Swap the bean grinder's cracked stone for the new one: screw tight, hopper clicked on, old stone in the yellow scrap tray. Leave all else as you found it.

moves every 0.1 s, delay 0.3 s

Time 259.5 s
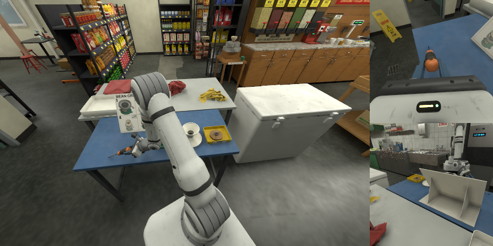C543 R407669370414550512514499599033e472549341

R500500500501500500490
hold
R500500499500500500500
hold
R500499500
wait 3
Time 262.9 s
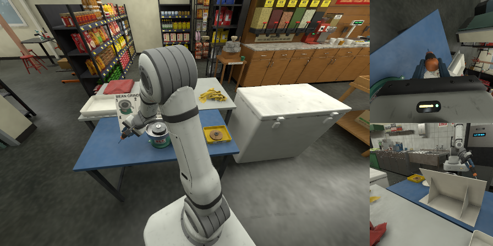C543 R414636379431571515432429518032e490526316

R508482507521474488500
R509483507521473488500
R509483506520473488500
R509484505519473488500
R508484505519472488500
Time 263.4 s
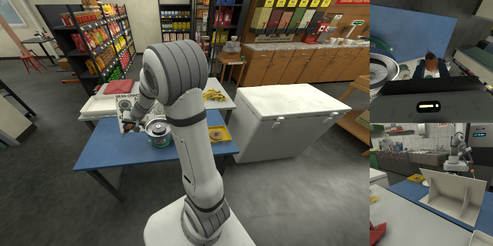C543 R418627382440578516424450458032e494523311

R508484506518471488500
R508483507517471488500
R508483507516471488500
R508483507515471488500
R509483506515470488500
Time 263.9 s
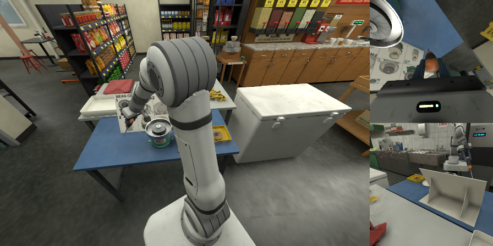C543 R422619385450585517450488414032e496522307

R509483506514469488500
R509483506513469488500
R509482506512469487500
R511482507511469487500
R512483507510468487500
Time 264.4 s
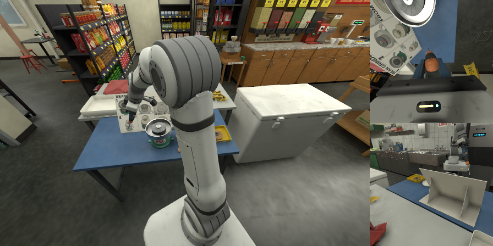C543 R427610388460590516502519402032e497521306

R514484509509468487500
R515485511508468486500
R516486512506468486500
R518487513505468485500
R520488515503468485500
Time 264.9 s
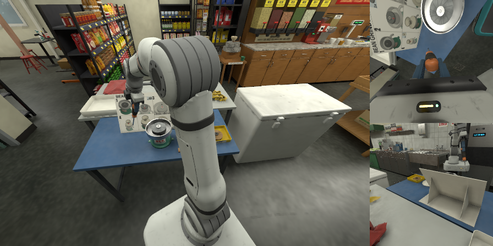C543 R433602391474595515559528425032e497521307

R522490516501468485500
R523494517499468486500
R523496517497469487500
R524498517495470488500
R522501516494472490500
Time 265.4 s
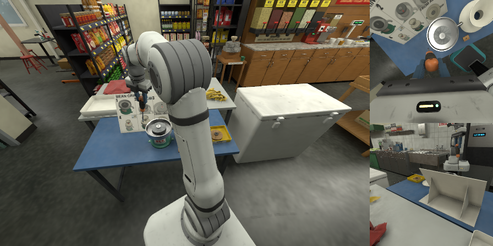C543 R443596398492599511595511472032e495524313

R516510511496481493500
R507518505498490497500
R502519500
R501515500
R501508500
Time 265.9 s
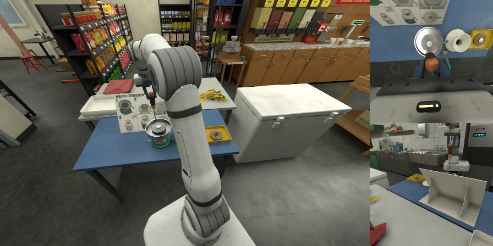C543 R454596406507600503598492521032e492528322

hold
hold
hold
hold
R500500500
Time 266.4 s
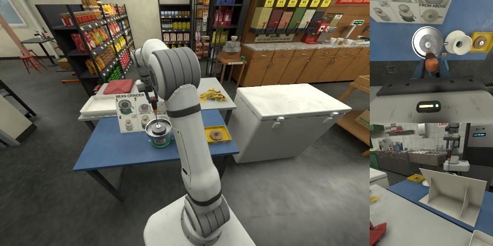C543 R455603406508600503597492524032e492529323

R500501500501500500500
R500502500502500500500
R500501500502500500500
R500501500502500500500
R500502500502500500500
R500503499502500500500
R499502499502500500500
